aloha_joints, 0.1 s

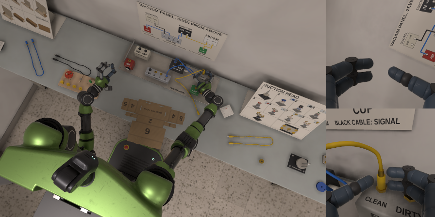R joints 16 33 46 83 -76 -7, 803 -234 79, 92 35 -14, 37 -93 7, 19, tips 0 -19 129, 12 17 130, -12 17 130. L joints 20 -17 134 52 -51 -35, 534 249 323, 84 -16 52, 46 -30 -84, 23, tips 0 20 130, 12 -19 130, -12 -19 131. Torso joints 639. Base. Camera 177 -211 1438, 21 9 -97, 40 -92 0
[0.351, -0.303, 2.345, 0.912, -0.892, -0.612, 0.18, 0.000, 0.020, 0.130, 0.012, -0.019, 0.130, -0.012, -0.019, 0.131, 0.285, 0.573, 0.805, 1.457, -1.333, -0.124, 0.15, 0.000, -0.019, 0.129, 0.012, 0.017, 0.130, -0.012, 0.017, 0.130, 0.639, 0.000, 0.000, 0.000]

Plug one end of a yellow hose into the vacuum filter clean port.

[0.351, -0.304, 2.345, 0.912, -0.892, -0.613, 0.18, 0.000, 0.021, 0.129, 0.012, -0.019, 0.130, -0.012, -0.020, 0.130, 0.285, 0.572, 0.803, 1.458, -1.333, -0.127, 0.20, 0.000, -0.022, 0.130, 0.012, 0.019, 0.131, -0.012, 0.022, 0.131, 0.639, 0.000, 0.000, 0.000]
